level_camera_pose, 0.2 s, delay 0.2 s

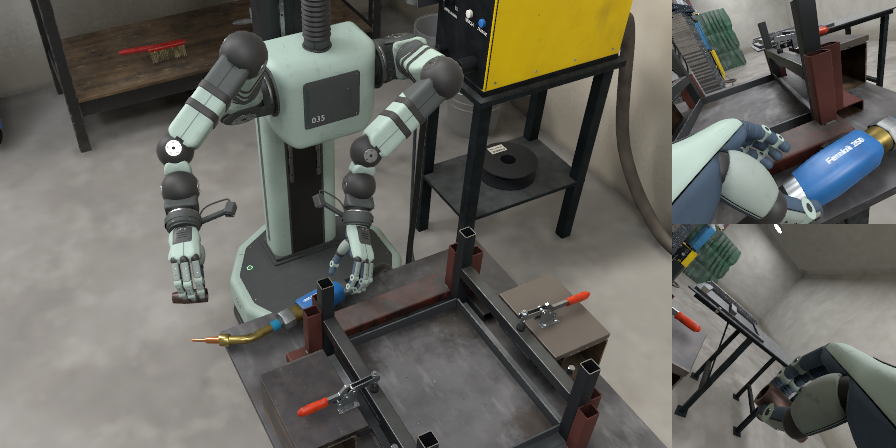R -246 967 906, 18 82 -54, 4 -56 -83, 17, tips 13 23 105, 18 53 106, 3 53 105, -11 52 102. L -1 1131 1092, -45 82 -35, -51 8 86, 57, tips 13 -5 105, 18 -74 106, 3 -75 105, -11 -73 102. Camera 1875, -1 67 75, 100 1 0
R438742477518582446504444417017t500500500i500500500m500500500r500500500 L500783523455582465449508586057t500500500i500500500m500500500r500500500

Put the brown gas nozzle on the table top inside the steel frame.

R463736474521582446510444418002t500524491i499485494m500497499r500497499 L509774532455582465448508585055t500499500m500502500r500499500
